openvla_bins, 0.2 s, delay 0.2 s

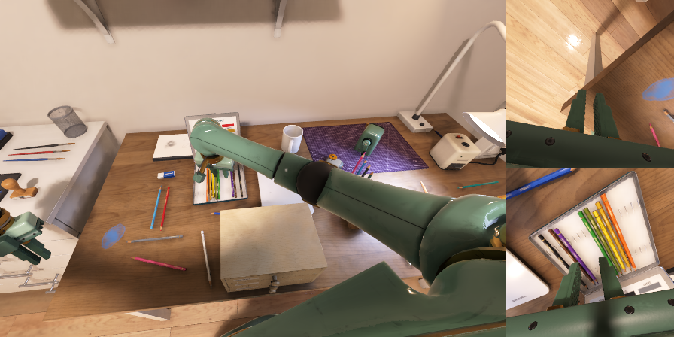R -108 17 695, 3 48 88, -99 -12 9, 26. L -552 229 531, 15 77 62, 81 -45 38, 12. Base. Head -22 50. Camera 626, 0 -64 -77

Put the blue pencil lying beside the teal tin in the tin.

151 122 133 122 156 165 61 128 128 128 128 128 128 29 128 128 128 128 128
